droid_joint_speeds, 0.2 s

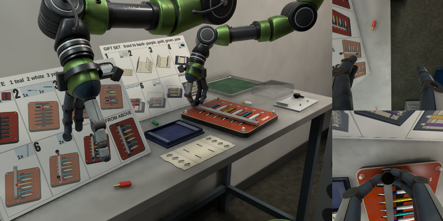R joints -51 20 65 27 -61 127, 393 217 55, 1 -10 -100, 9 -99 10, 18, tips 0 -20 145, 12 15 146, -12 16 146. L joints 80 38 56 -40 -95 -90, 120 828 187, 0 0 -100, -99 13 0, 126, tips 0 75 145, 12 -74 147, -12 -74 147. Torso joints 816. Base. Camera -395 1100 449, 69 -64 -34, -68 -73 -1

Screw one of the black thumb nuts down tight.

[-0.16, -0.07, 0.10, -1.11, 0.41, 2.04, 0.97, 0.000, 0.000, 0.000, 0.000, 0.000, 0.000, 0.000, 0.000, 0.000, 0.00, 0.00, 0.00, 0.00, 0.00, 0.00, 0.00, 0.000, 0.000, 0.000, 0.000, 0.000, 0.000, 0.000, 0.000, 0.000, 0.000, 0.000, 0.000, 0.00]
